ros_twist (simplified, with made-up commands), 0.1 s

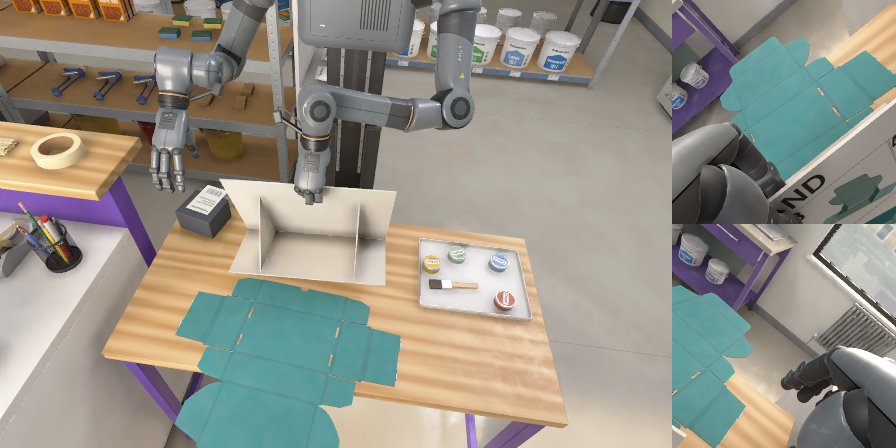R 480 -340 1153, 0 0 -100, 100 -1 0, 96, tips 17 -13 122, 29 106 123, 6 107 125, -18 107 121. L 444 -65 1090, -36 0 -93, -93 1 36, 0, tips 17 -37 124, 24 -50 125, 6 -51 124, -13 -50 121. Base. Camera 1148 67 1752, -68 -6 -73, -12 99 3

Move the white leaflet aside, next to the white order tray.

right_twist: {linear: {x: 0.000, y: 0.000, z: 0.000}, angular: {x: 0.00, y: 0.00, z: 0.00}}
right_gripper: {position: 0.096}
right_thumb: {thumb_x: 0.000, thumb_y: 0.000, thumb_z: 0.000}
right_index: {index_x: 0.000, index_y: 0.000, index_z: 0.000}
right_middle: {middle_x: 0.000, middle_y: 0.000, middle_z: 0.000}
right_ring: {ring_x: 0.000, ring_y: 0.000, ring_z: 0.000}
left_twist: {linear: {x: -0.005, y: 0.066, z: 0.091}, angular: {x: 0.01, y: -0.15, z: 0.01}}
left_gripper: {position: 0.000}
left_thumb: {thumb_x: 0.000, thumb_y: 0.000, thumb_z: 0.000}
left_index: {index_x: 0.000, index_y: 0.000, index_z: 0.000}
left_middle: {middle_x: 0.000, middle_y: 0.000, middle_z: 0.000}
left_ring: {ring_x: 0.000, ring_y: 0.000, ring_z: 0.000}
cmd_vel: {linear: {x: 0.000, y: 0.000}, angular: {z: 0.00}}
